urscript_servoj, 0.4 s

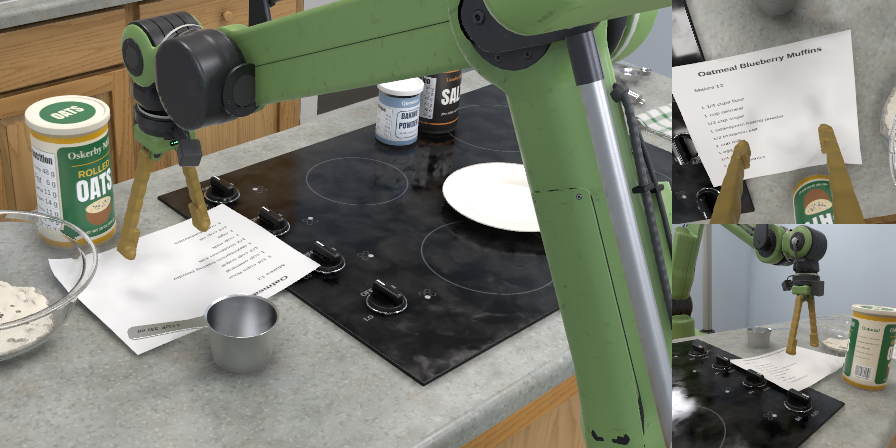R joints 0 27 115 0 85 -1, 817 -4 58, 8 -1 -100, -1 100 -1, 96. Torso joints 228. Camera -144 594 732, 63 -59 -50, -66 -75 5
servoj([0.0044, 0.4726, 2.0009, -0.0048, 1.4768, -0.0163])
rq_move(1)
set_torso([0.228])

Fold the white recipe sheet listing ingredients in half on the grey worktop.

servoj([0.0180, 0.4562, 2.0086, -0.0068, 1.5518, -0.0390])
